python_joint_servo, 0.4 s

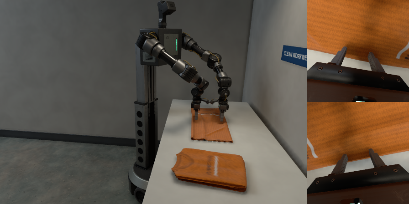R joints 59 -3 -112 78 -64 -27 146, 370 3 43, 0 1 -100, 42 -91 0, 65. L joints 66 -3 -118 45 -55 0 -12, 546 81 43, 0 0 -100, -41 91 0, 65. Torso joints 945. Base. Camera 1033 -1557 684, -54 79 -30, 82 57 -1
right.servo_j([1.027, -0.048, -1.946, 1.363, -1.112, -0.463, 2.544])
right.gripper.move(0.065)
left.servo_j([1.151, -0.044, -2.051, 0.788, -0.956, -0.003, -0.211])
left.gripper.move(0.065)
torso.move(0.945)
base.move(0.000, 0.000, 0.000)

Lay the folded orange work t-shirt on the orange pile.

right.servo_j([0.988, -0.066, -1.968, 1.267, -1.062, -0.453, 2.472])
left.servo_j([1.094, -0.097, -2.090, 0.637, -0.916, 0.050, -0.266])
